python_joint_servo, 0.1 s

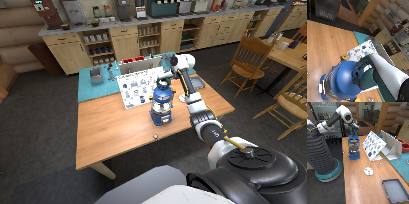R joints 37 28 86 51 -94 -36, 559 -338 337, 0 0 -100, 74 67 0, 19, tips 15 30 124, 24 65 125, 6 63 124, -10 40 58, -21 40 52. Torso joints 458. Base. Head -25 48. Camera 64 -39 838, 61 -28 -75, -42 -91 0
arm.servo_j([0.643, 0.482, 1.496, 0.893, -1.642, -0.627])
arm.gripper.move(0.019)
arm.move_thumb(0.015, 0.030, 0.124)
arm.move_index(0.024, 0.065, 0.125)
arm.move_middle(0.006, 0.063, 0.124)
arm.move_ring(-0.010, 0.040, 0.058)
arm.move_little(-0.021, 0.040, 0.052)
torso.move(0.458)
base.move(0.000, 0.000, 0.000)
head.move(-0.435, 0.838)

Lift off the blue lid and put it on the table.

arm.servo_j([0.671, 0.490, 1.513, 0.904, -1.680, -0.603])
arm.gripper.move(0.004)
arm.move_thumb(0.017, 0.049, 0.117)
arm.move_index(0.022, 0.055, 0.122)
arm.move_middle(0.006, 0.056, 0.121)
arm.move_ring(-0.010, 0.040, 0.057)
arm.move_little(-0.021, 0.041, 0.052)
head.move(-0.432, 0.839)
